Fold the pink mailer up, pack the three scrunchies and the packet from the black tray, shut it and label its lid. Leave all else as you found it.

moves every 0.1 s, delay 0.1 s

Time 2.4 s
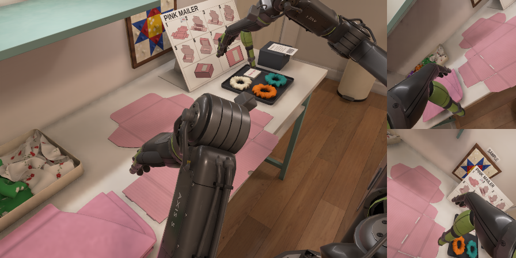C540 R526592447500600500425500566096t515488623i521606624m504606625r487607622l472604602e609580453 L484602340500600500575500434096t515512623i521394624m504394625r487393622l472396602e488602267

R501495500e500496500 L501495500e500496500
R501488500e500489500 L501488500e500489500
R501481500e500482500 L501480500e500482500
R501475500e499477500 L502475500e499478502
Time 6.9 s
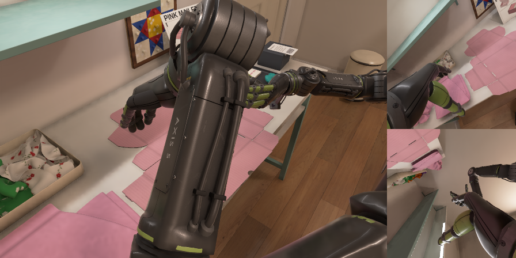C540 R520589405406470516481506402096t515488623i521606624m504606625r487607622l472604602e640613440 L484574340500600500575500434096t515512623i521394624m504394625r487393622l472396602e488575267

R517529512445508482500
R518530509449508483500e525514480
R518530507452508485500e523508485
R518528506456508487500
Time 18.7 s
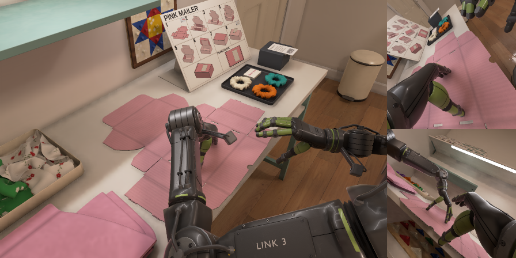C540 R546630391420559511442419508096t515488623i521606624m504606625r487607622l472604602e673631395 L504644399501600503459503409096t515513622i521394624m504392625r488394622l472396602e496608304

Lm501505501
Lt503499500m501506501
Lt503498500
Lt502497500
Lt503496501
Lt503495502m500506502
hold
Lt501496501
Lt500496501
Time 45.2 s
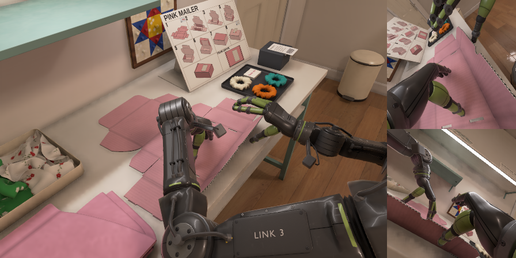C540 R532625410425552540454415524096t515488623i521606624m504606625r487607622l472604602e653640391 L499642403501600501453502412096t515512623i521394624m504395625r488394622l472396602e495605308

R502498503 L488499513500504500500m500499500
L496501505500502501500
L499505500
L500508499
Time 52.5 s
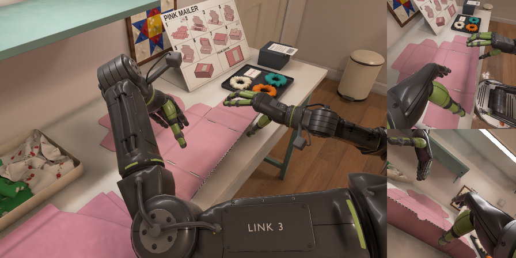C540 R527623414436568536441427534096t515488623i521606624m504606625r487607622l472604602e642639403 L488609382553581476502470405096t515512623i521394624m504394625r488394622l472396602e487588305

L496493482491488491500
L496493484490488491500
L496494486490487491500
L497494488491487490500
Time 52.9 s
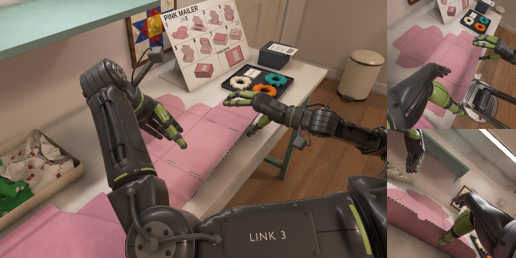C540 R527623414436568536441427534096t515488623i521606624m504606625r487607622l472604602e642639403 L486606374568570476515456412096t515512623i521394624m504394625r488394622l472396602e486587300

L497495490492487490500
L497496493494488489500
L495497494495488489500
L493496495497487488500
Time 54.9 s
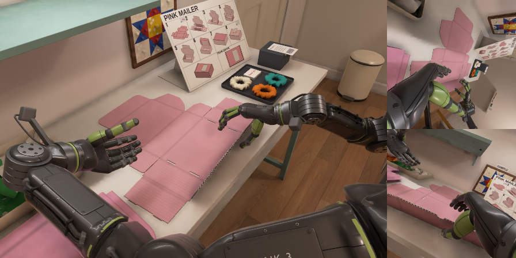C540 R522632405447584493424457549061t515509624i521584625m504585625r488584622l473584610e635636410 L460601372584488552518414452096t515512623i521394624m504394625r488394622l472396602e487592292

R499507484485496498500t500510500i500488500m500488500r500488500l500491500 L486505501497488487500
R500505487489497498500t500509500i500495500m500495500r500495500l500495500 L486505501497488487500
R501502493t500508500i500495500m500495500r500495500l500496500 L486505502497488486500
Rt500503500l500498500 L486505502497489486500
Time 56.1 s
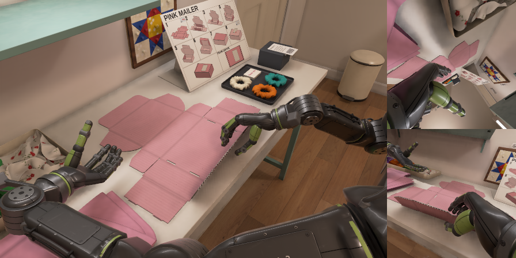C540 R522636398450583474421469553029t515525624i521569625m504569625r488570622l472572609e634637409 L439608376535462586487407465096t515512623i521394624m504394625r488394622l472396602e489596293

hold
L501499500500500500500
hold
hold
L502498500
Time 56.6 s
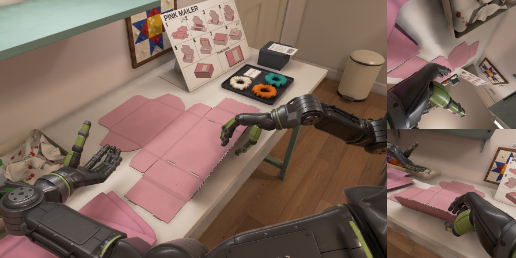C540 R522636398450583474421469553030t515524624i521569625m504569625r488570622l472572609e634637409 L439608376534462586486407465096t515512623i521394624m504394625r488394622l472396602e489596293

hold
R502499500
R502498500
R502498500
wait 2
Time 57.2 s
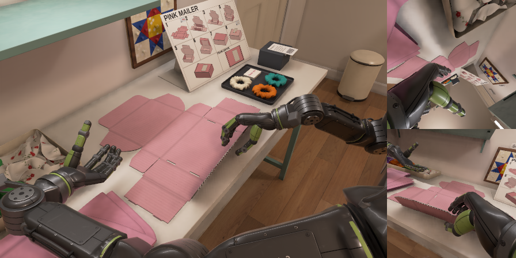C540 R522635398450583474421469553030t515524624i521569625m504569625r488570622l472572609e634637409 L439608376534462586486407465096t515512623i521394624m504394625r488394622l472396602e489596293

hold
Lt517491502i501493497m500497500r500499500
Lt547461497i502482491m500486497r499492497l499498499
Lt558431480i504470480m500471491r497479491l496494496
Lt537413460i505471477m500462482r496474486l492487490
Lt495420455m500470481r496474482l490486487
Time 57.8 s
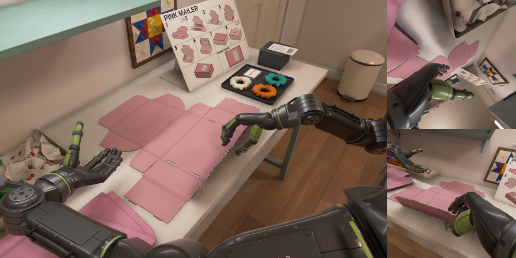C540 R522635398450583474421469553030t515524624i521569625m504569625r488570622l472572609e634637409 L439608376534462586486407465085t563477620i523377615m504378622r486384618l471394601e489596293

Lt477450470i502491491m500485488l492487487
Li501495495m500493493r499491491
Li500496496m500497497r499496495
Rt500504500i500495500m500495500r500495500l500495500 Lt497498500i500497496r500497497l499497496
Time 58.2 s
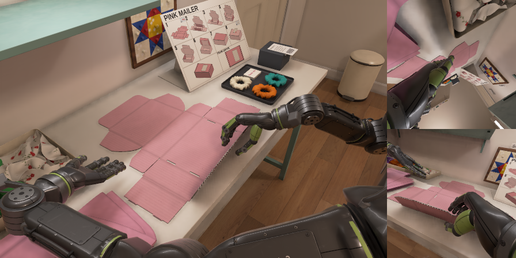C540 R522635398450583474421469553030t515524624i521569625m504569625r488570622l472572609e634637409 L439608376534462586486407465030t561400576i526361602m504349604r483359601l462381590e489596293

Li500497496
Rt500504500i500495500m500495500r500495500l500495500 Li500496495
Rt500504500i500495500m500495500r500495500l500494500 Lt499499499i500497497
Ri500495500m500495500r500495500l500494500 Li500498497
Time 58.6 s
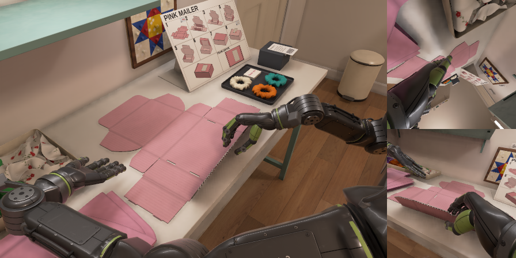C540 R522635398450583474421469553022t515528624i521565625m504565625r488566622l472568610e634637409 L439608376534462586486407465029t556397575i526358599m504347602r482355597l461379588e489596293

Rt500503500i500495500m500495500r500495500l500494500 Li501498497
Rt500503500i500495500m500495500r500494500l500494500 Li501500500
Rt500504500i500495500m500495500r500494500l500494500 Li500501501
Rt500504500i500494500m500495500r500494500l501494500
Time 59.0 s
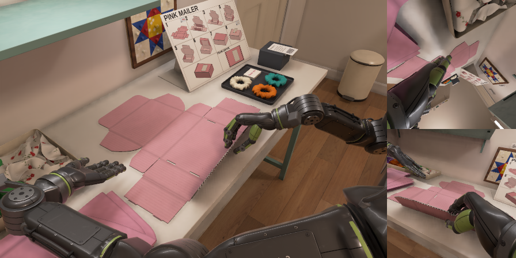C540 R522635398450583474421469553012t515532624i521558626m504558626r488559622l472559610e634637409 L439608376534462586486407465030t555396574i527355595m504347602r483355597l461379588e489596293

Rt500504500i500494500m500494500r500494500
Rt500504500
Rt500502500r500499499
Rt500507497i500496498m500498498r500497499l500495500
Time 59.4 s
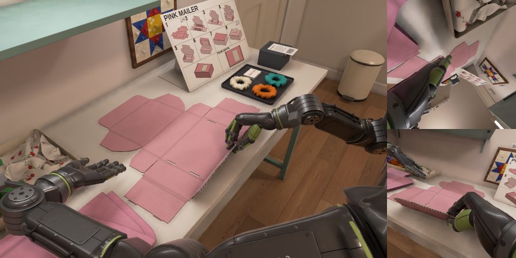C540 R522635398450583474421469553002t515535624i521553626m504553626r487553622l473554610e634637409 L439608376534462586486407465029t555396574i527357597m504347602r483355597l461379588e489596293

Rt501515495i499492497m500497498
Rt502520492i499490495m500495497r501497499
R501499500499500500500i499491496r501496498l501498499
Rt502520492i499491496l501498499
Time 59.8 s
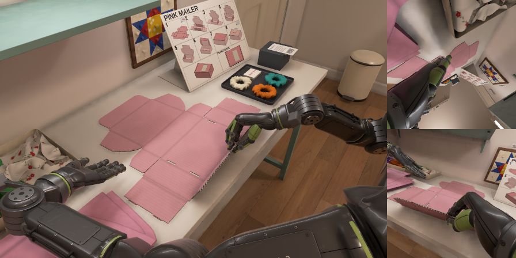C540 R522635398450583474421469553000t515537624i521550625m504551625r487552622l472551610e634637409 L439608376534462586486407465029t555396574i527357597m504347602r483355597l461379588e489596293

Rm501495498r500497499
R502500500
Rt502519493i500490496
R501499500
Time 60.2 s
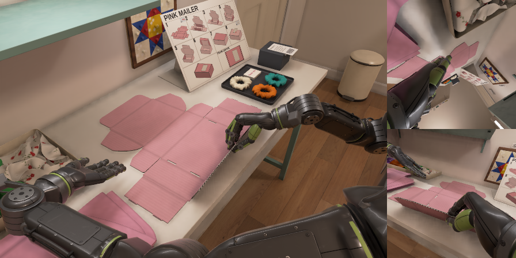C540 R522635398450583473421469553000t515537624i520550625m504551625r487551622l472550610e634637410 L439608376534462586486407465029t555396574i527357597m504347602r483355597l461379588e489596293

R500497501
R499493502499500499500
R498487503498500497500
R497481503497500496500
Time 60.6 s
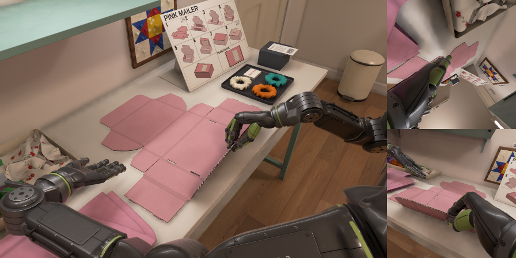C540 R522634398451583473420470553000t515537624i521550625m504551625r487551622l473550610e633637410 L439608376534462586486407465029t555396574i527357597m504347602r483355597l461379588e489596293

R496476504496501495500
R495473505495501493500
R495470505495500492500e465485517
R496467504495500492500
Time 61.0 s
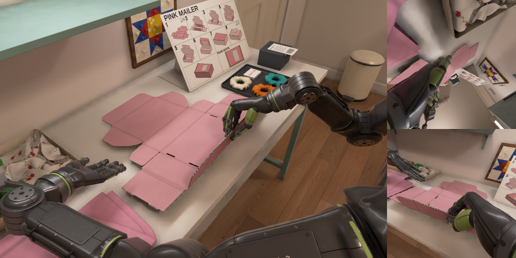C540 R520625399458585468419480555000t516537624i521550625m504551625r487551622l473549610e622634414 L439608376534462586486407465029t555396574i527357597m504347602r483355597l461379588e489596293

R496465503494500492500
R497464503494500492500e465474518
R498464503495500492500e469468524
R499465502496500493500e473465525
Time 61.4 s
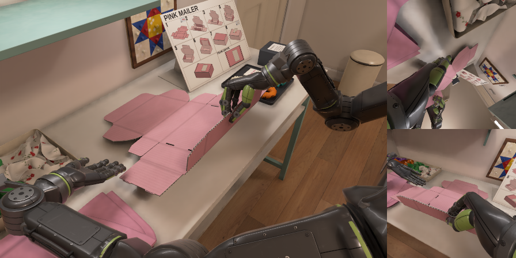C540 R518611400468586461417494556000t516538624i521550625m504551625r487550622l473549609e607625422 L439608376534462586486407465029t555396574i527357597m504347602r483355597l461379588e489596293

R500465501496500494500e476465522
R501464500496500494500e479464520
R501464500497500495500e482460521
R500465501497500495500e487459521
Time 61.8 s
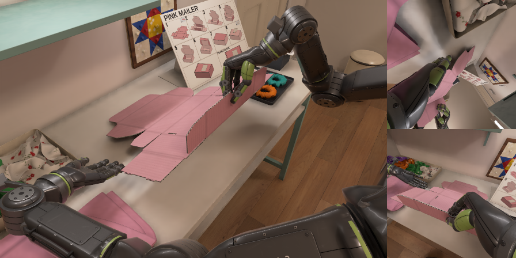C540 R517595401477586455417507556000t516538624i521550625m504551625r487550622l473549609e597610432 L439608376534462586486407465029t555396574i527357597m504347602r483355597l461379588e489596293

R501470501497500496500e491463518
R502477500498500497500e496471513
R502488501
hold
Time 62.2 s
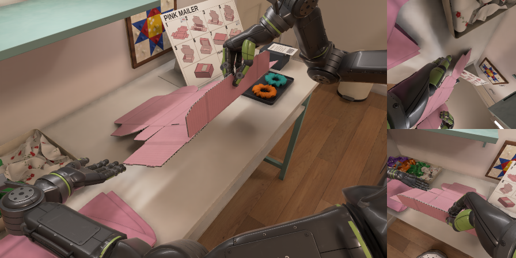C540 R518583401482586452418513555000t516538624i521551625m504551625r487550622l473549609e593594439 L439608376534462586486407465029t555396574i527357597m504347602r483355597l461379588e489596293

R501499500499499500500
hold
R501499500500500500500
R502499500 L502499501
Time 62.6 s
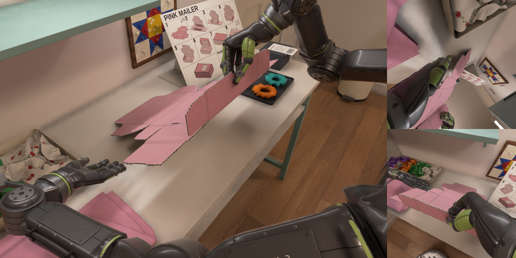C540 R517583401482586451417514555000t516538624i521551625m504551625r487550622l473549609e592593439 L439608376534462586486407465029t555396574i527357597m504347602r483355597l461379588e489596293

R505496498501500501500e502495504 L504502504501501499500
R507492496501500502500e504491507 L507507507501501498500
R511489494502500503500e506488509 L511510511502502496500
R513488492502500504500e508485511 L513512515502503495500
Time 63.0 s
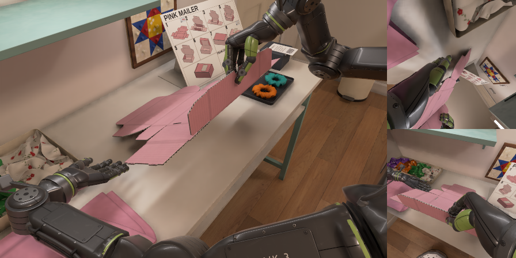C540 R519581400481586453417512555000t516538624i521551625m504551625r487550622l473549609e593591441 L440611378534461585484408464029t555396574i527357597m504347602r483355597l461379588e489597294

R514488492502500504500e508483512 L513513518502503495500
R514488493502500503500 L513510519502502496500
R511488494502500503500 L514507518502502496500
R508490495 L513505517501501497500
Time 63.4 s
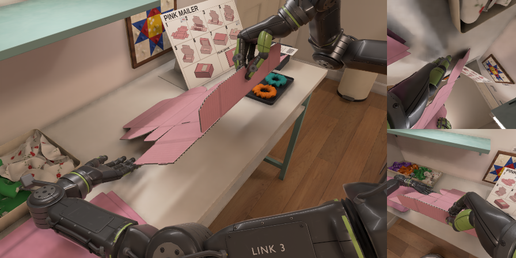C540 R524577397477586455417506556000t516538624i521551626m504551625r487550622l473549609e596585445 L445616385535456583476411462029t555396574i527357597m504347602r483355597l461379588e491600301

R505494497501500501500t501518493i498488495m500497498 L514505518500501498500
L515504519499501498500
L515503521499501498500
L514503522500501498500
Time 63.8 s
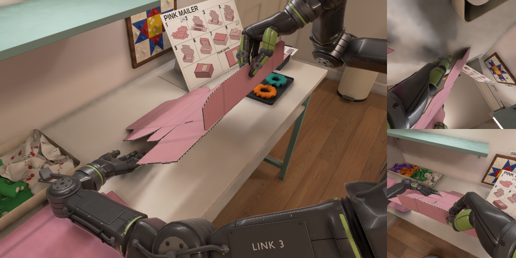C540 R525575395475587457417504556000t516538624i520551626m504551625r487550621l473549609e596584445 L451619393534454582471412462029t555396574i527357597m504347602r483355597l461379588e493602305

L514503522500501498500e503498516
L514502521500501498500
L512500517500501498500
R502500500 L510499513
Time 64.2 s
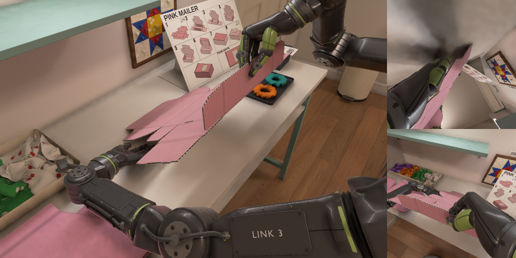C540 R525575396475587457417504556000t515538624i520551626m504551625r487550621l473549609e596584445 L456620402534453581468413463029t555396574i527357597m504347602r483355597l461379588e494603311

R502499500 L505498506
hold
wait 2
L502498500
hold
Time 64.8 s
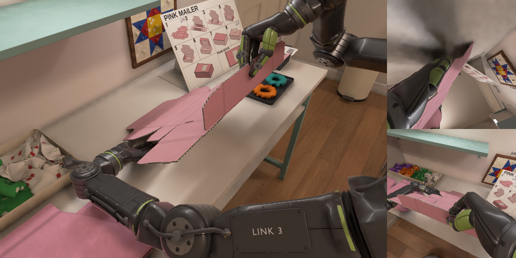C540 R525575396475587457417504556000t515539624i520551626m504551625r487550621l473549609e596584445 L458620405534452581467413463029t555396574i527357597m504347602r483355597l461379588e495603313

hold
hold
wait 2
R504506498t500517493i500487494l501499499 L501497501501500503500
R508514496500500499500 L501496503502499507500
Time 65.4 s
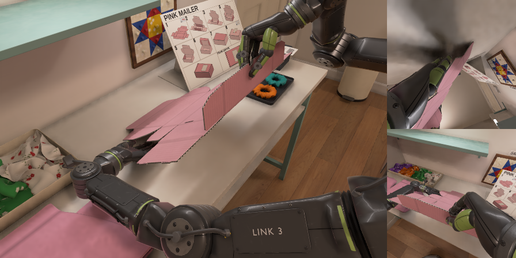C540 R525575396475587457417504556000t515539624i520551626m504551625r487550621l473549609e596584445 L458620405534452581467413463029t555396574i527357597m504347602r483355597l461379588e495603313

R510522494499500499500 L501495504502499508500
R511528493499500499500 L501495503501500507500
R511531493499500498500i499488495m500497499r500499500l499501500 L501496502501500505500
R511532493 Lt501501500
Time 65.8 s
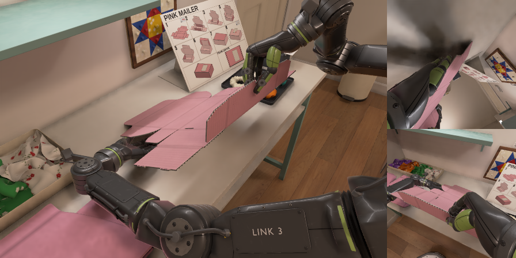C540 R529586393476586456417506556000t515538624i520551625m504551625r487550621l474548608e600590445 L458619407539454580477411460029t555396574i527357597m504347602r483355597l461379588e495603313

R511533493500500500500
R512532493501500502500
R513532493502500503500 Lt501501501
R513531493503500503500 Lt503501501
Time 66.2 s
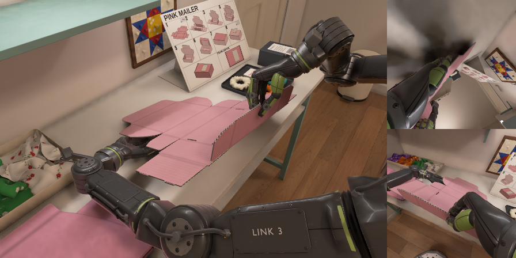C540 R533599390476586456417505556000t514538624i519551625m504551626r487550622l472549609e608600444 L458619407539454580478411460030t556396574i527357597m504347602r483355597l461379588e495603313

R511531494504500504500
R510531494504500506500 Lt500499500
R510531494505500509500 Lt497499500
R510530494507500510500
